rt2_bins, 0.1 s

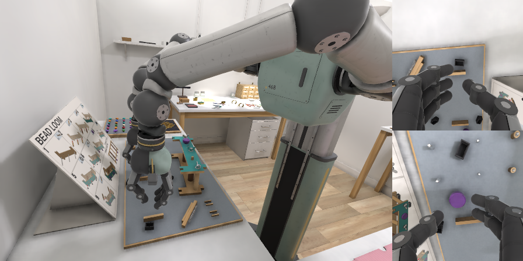R 610 -166 62, 0 0 -100, -99 17 0, 41, tips 0 -30 145, 23 29 147, 0 29 147, -23 103 129. L 631 87 115, 0 0 -100, 96 -28 0, 14, tips 0 17 145, 23 -15 147, 0 -15 146, -23 -15 146. Camera 720 466 456, -43 -82 -37, -90 43 9

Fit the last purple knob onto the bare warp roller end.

0 129 128 121 128 128 128 171 128 128 128 128 128 128 128 128 128 128 128 128 128 128 128 128 128 128 227 128 128 128 128 128 128 128 128 128 128 128 128
